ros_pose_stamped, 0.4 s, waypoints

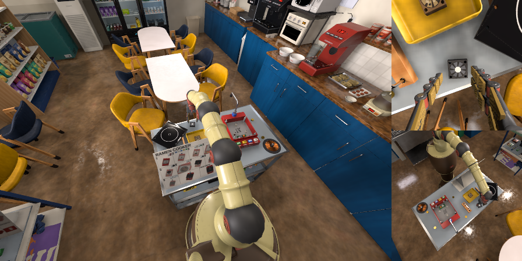R 842 -79 65, 0 0 -100, 34 94 0, 62. Base. Head -19 53. Camera 54 166 1014, 56 -20 -80, -33 -95 0
pose: {position: {x: 0.8419, y: -0.0789, z: 0.0646}, orientation: {x: 0.172, y: 0.985, z: -0.001, w: 0.000}}
gripper: {position: 0.0617}
base: {forward: 0.0000, left: 0.0000, turn_left: 0.000}
head: {pan: -0.332, tilt: 0.923}

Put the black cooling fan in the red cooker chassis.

pose: {position: {x: 0.8400, y: -0.0754, z: 0.0491}, orientation: {x: 0.171, y: 0.985, z: -0.001, w: 0.001}}
base: {forward: 0.0001, left: -0.0001, turn_left: 0.000}
